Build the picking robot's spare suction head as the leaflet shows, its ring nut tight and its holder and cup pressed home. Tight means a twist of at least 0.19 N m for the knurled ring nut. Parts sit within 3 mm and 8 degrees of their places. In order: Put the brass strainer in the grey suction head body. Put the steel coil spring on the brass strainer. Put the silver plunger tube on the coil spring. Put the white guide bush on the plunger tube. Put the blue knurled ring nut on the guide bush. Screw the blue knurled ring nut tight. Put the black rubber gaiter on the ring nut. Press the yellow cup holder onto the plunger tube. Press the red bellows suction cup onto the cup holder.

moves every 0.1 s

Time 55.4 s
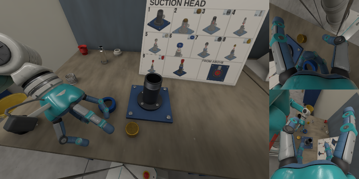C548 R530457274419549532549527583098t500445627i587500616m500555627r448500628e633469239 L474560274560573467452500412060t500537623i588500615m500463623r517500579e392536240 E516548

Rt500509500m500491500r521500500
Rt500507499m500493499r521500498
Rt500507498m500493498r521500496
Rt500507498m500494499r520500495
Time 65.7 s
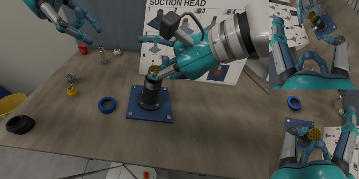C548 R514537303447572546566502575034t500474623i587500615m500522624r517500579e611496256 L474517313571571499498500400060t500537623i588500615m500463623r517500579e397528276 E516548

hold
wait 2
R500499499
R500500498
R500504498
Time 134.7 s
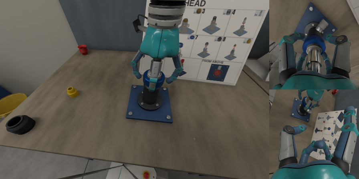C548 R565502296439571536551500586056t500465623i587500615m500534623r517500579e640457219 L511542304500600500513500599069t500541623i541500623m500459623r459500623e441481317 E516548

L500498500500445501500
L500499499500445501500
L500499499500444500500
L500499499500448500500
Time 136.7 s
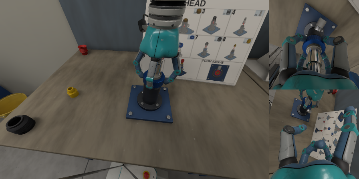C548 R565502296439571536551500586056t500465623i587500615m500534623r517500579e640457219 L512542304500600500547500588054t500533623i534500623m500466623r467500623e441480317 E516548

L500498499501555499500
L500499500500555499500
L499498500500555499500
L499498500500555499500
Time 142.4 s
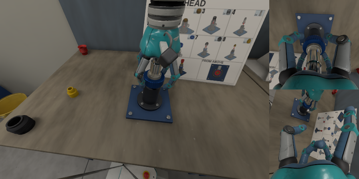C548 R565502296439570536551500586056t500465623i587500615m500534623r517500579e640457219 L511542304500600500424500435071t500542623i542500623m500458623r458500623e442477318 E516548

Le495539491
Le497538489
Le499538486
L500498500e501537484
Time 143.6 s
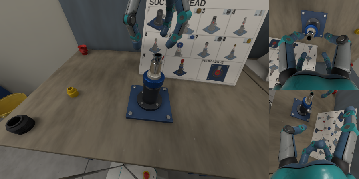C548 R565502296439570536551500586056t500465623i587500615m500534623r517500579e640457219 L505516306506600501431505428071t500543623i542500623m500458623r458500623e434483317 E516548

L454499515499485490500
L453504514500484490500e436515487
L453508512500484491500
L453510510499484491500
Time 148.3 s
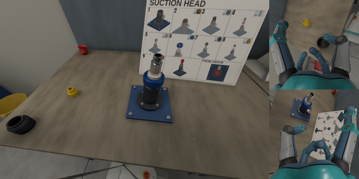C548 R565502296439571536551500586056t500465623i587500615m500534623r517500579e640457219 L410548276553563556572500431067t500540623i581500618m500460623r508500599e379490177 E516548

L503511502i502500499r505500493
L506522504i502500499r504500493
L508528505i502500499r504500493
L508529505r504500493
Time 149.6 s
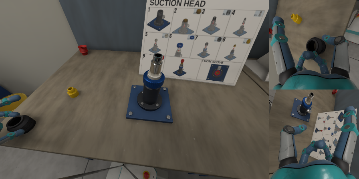C548 R565502296439571536551500586056t500465623i587500615m500534623r517500579e640457219 L414566279553563556572500431057t500534623i588500615m500464623r517500579e382503182 E516548

Lt500495500m500506500
Lt500497500m500507500
Lm500507500
Lm500507499
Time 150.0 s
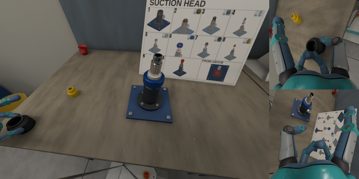C548 R565502296439571536551500586056t500465623i587500615m500534623r517500579e640457219 L414566279553563556572500431046t500529623i588500615m500470624r517500579e381503182 E516548

Lt500498500m500508499
Lm500509498
Lt500496500m500509498
Lt500495499m500509497
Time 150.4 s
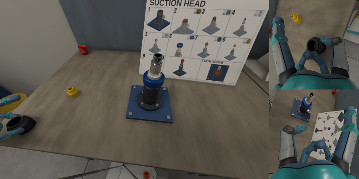C548 R565502296439571536551500586056t500465623i587500615m500534623r517500579e640457219 L414566279553563556572500431043t500530624i588500615m500473624r517500579e381503182 E516548

Lt500494498m500509497
Lt500493497
L500498500
L500493500
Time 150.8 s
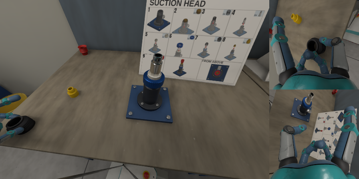C548 R565502296439571536551500586056t500465623i587500615m500534623r517500579e640457219 L414566279553563556572500431039t500527623i588500615m500475623r517500579e381503182 E516548

L500486500
L500477500
L500473500
L500481500
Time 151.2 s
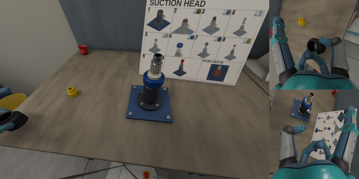C548 R565502296439571536551500586056t500465623i587500615m500534623r517500579e640457219 L414557279553563556572500431038t500526622i588500615m500476623r517500579e380498181 E516548

L500492500
L500498500
hold
L501498501
L506495510500503499500
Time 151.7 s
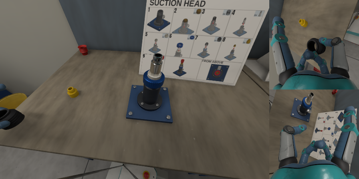C548 R565502296439570536551500586056t500465623i587500615m500534623r517500579e640457219 L414556279553563556572500431037t500526622i588500615m500476623r517500579e379497180 E516548

L511492523500505499500
L512492538500508500500
L511491548500510500500
L514488552500510500500e478526563
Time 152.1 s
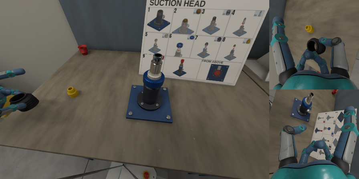C548 R565502296439570536551500586056t500465623i587500615m500534623r517500579e640457219 L419552294560563550564500423037t500526622i588500615m500476623r517500579e370505197 E516548

L518484551500510500500e484522565
L525480545500511499500e488517564
L532477538500511499500
L539474529500511500500
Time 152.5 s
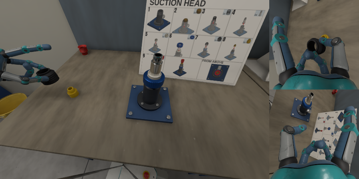C548 R565502296439571536551500586056t500465623i587500615m500534623r517500579e640457219 L430544313567563540551500414037t500526622i588500615m500476623r517500579e365513224 E516548

L544471521500510500500
L547470512500510500500
L548470505500511500500
L548471499500511499500e514506546
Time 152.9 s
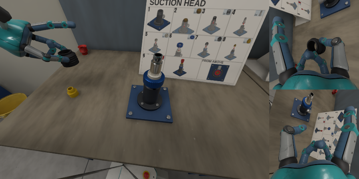C548 R565502296439571536551500586056t500465623i587500615m500534623r517500579e640457219 L449532319572563529538500407037t500526622i588500615m500476623r517500579e367515248 E516548

L549472494500511499500e518507544
L549473490501511499500e522506544
L549473487500511500500e525505545
L549475484500511500500
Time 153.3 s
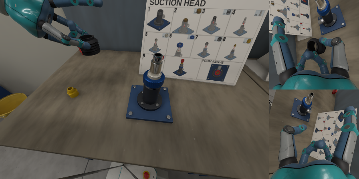C548 R565502296439571536551500586056t500465623i587500615m500534623r517500579e640457219 L470521315576563517522500403037t500526622i588500615m500476623r517500579e376518267 E516548

L549477482500511499500
L548479481500511499500
L547482481500510500500
L541490484500508500500e539504526
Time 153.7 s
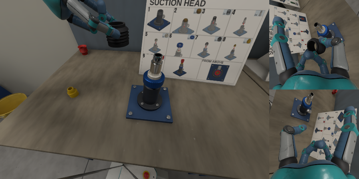C548 R565502296439571536551500586056t500465623i587500615m500534623r517500579e640457219 L491513307577563506507500400037t500526622i588500615m500476623r517500579e391518285 E516548

L532496489500507500500e532506516
L518499494e517503508
Le505501502
hold
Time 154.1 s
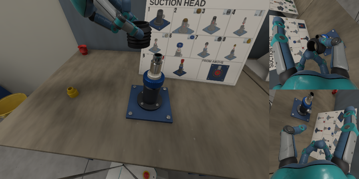C548 R565502296439571536551500586056t500465623i587500615m500534623r517500579e640457219 L500513304577563501501500400037t500526622i588500615m500476623r517500579e400519289 E516548

hold
hold
hold
L511500498
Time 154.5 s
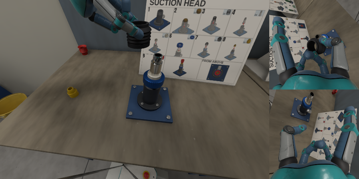C548 R565502296439571536551500586056t500465623i587500615m500534623r517500579e640457219 L500513304578563501501500400037t500526622i588500615m500476623r517500579e400520289 E516548

L523503497500500501500
L528508496
L524513496500500501500
L514521497
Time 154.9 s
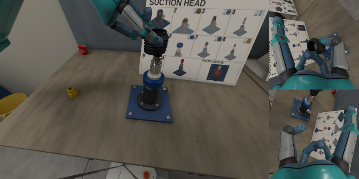C548 R565502296439571536551500586056t500465623i587500615m500534623r517500579e640457219 L510517303577564501501500400037t500526622i588500615m500476623r517500579e409521291 E516548

L504527499
L500527499
L499522499501500500500
L499512500e498506491
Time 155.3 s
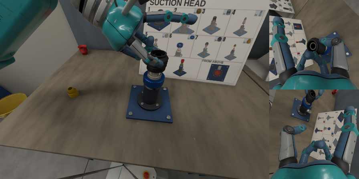C548 R565502296439571536551500586056t500465623i587500615m500534623r517500579e640457219 L511528303577564501501501400038t500527622i588500615m500475623r517500579e407525286 E516548

hold
L500499499
hold
hold
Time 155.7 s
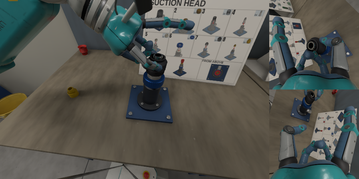C548 R565502296439571536551500586056t500465623i587500615m500534623r517500579e640457219 L511529303577564501501501400041t500528623i588500615m500474624r517500579e407526285 E516548

Lt500501501m500502500
Lm500503499
L500498499m500505498
Lt500497500m500506498
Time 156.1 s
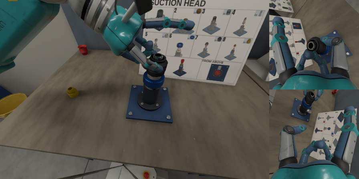C548 R565502296439571536551500586056t500465623i587500615m500534623r517500579e640457219 L511529303577564501501501400045t500531624i588500615m500473624r517500579e407526285 E516548

Lt500494499m500508498
Lt500491497m500509497
hold
L499499499t500496498m500504499
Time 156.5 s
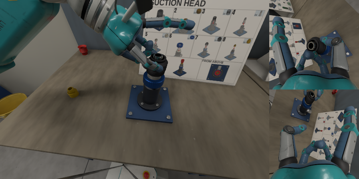C548 R565502296439571536551500586056t500465623i587500615m500534623r517500579e640457219 L511529303577564501501501400044t500529624i588500615m500473624r517500579e407526285 E516548

L498499500t500495498m500505499
L498503500t500494498
L499509500t500493497
L500509499
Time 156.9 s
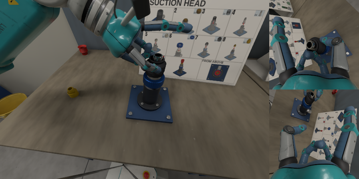C548 R565502296439571536551500586056t500465623i587500615m500534623r517500579e640457219 L511531303577564501501501400044t500529623i588500615m500472624r517500579e406527284 E516548

Lt500493498
hold
L499503501
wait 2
L500501501
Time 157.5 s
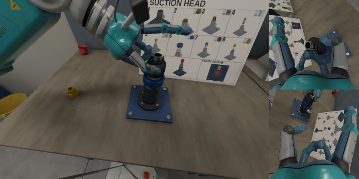C548 R565502296439570536551500586056t500465623i587500615m500534623r517500579e640457219 L511531303577564501501501400044t500528622i588500615m500471624r517500579e406527283 E516548

hold
L500501502
L499501503
L498501502
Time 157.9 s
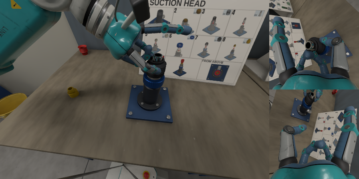C548 R565502296439570536551500586056t500465623i587500615m500534623r517500579e640457219 L511531303577564501501501400044t500528623i588500615m500471624r517500579e406527284 E516548

L498501501
L498501500
hold
L499501499
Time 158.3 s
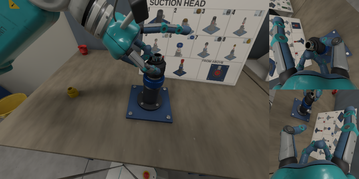C548 R565502296439570536551500586056t500465623i587500615m500534623r517500579e640457219 L510531303577564501501501400044t500528623i588500615m500471624r517500579e406527283 E516548

L501501499
hold
L502501500
L502501501
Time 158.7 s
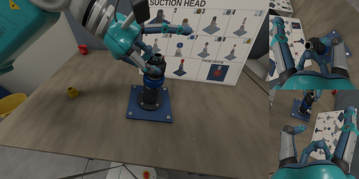C548 R565502296439571536551500586056t500465623i587500615m500534623r517500579e640457219 L511531303577564501501501400044t500527623i588500615m500471625r517500579e406527284 E516548

L501501502
L499499503
hold
L499498501
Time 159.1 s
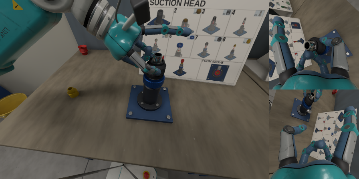C548 R565502296439570536551500586056t500465623i587500615m500534623r517500579e640457219 L511532303577564501501501400044t500528623i588500615m500471625r517500579e406527284 E516548

L499498500
hold
hold
L499499500
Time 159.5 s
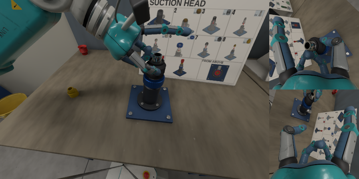C548 R565502296439570536551500586056t500465623i587500615m500534623r517500579e640457219 L511532303576564501501501400044t500528623i588500615m500471625r517500579e406527284 E516548

L499500500
L499501500
L500502501
hold
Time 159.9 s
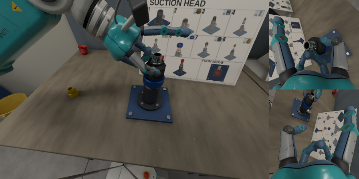C548 R565502296439570536551500586056t500465623i587500615m500534623r517500579e640457219 L511532303577564501501501400044t500528623i588500615m500471625r517500579e406527283 E516548

hold
L499499500
hold
Lt500506500m500496500
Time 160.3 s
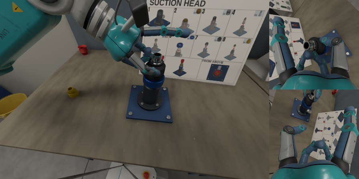C548 R565502296439570536551500586056t500465623i587500615m500534623r517500579e640457219 L510533303577564501501501400044t500528623i588500615m500471625r517500579e406527283 E516548

hold
hold
Lt500506500m500496500
hold
